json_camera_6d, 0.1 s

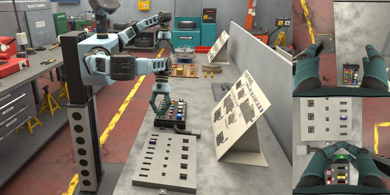R 62 63 1082, -8 100 -3, -98 -7 18, 0, tips 19 -3 130, 19 6 132, -19 20 130, -19 -18 131. L 120 -311 1560, 1 91 41, 98 7 -18, 112, tips 19 66 131, 19 -66 131, -19 -66 131, -19 66 131. Base. Camera 1473, -1 -92 -40
{"right": {"position": [0.062, 0.063, 1.082], "rotation": [-0.173, -0.044, -0.984, -0.982, -0.069, 0.176], "gripper": 0.000, "thumb": [0.019, -0.003, 0.130], "index": [0.019, 0.006, 0.132], "middle": [-0.019, 0.020, 0.130], "ring": [-0.019, -0.018, 0.131]}, "left": {"position": [0.120, -0.311, 1.560], "rotation": [0.192, -0.401, 0.896, 0.981, 0.073, -0.178], "gripper": 0.112, "thumb": [0.019, 0.066, 0.131], "index": [0.019, -0.066, 0.131], "middle": [-0.019, -0.066, 0.131], "ring": [-0.019, 0.066, 0.131]}, "base": [0.000, 0.000, 0.000]}

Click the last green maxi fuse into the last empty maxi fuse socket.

{"right": {"position": [0.073, 0.053, 1.134], "rotation": [-0.174, -0.030, -0.984, -0.982, -0.072, 0.176], "gripper": 0.000, "thumb": [0.019, 0.024, 0.111], "index": [0.019, -0.035, 0.097], "middle": [-0.019, -0.020, 0.106], "ring": [-0.019, 0.022, 0.104]}, "left": {"position": [0.120, -0.312, 1.560], "rotation": [0.192, -0.399, 0.896, 0.981, 0.073, -0.178], "gripper": 0.112, "thumb": [0.019, 0.066, 0.131], "index": [0.019, -0.066, 0.131], "middle": [-0.019, -0.066, 0.131], "ring": [-0.019, 0.066, 0.131]}, "base": [0.000, 0.000, 0.000]}
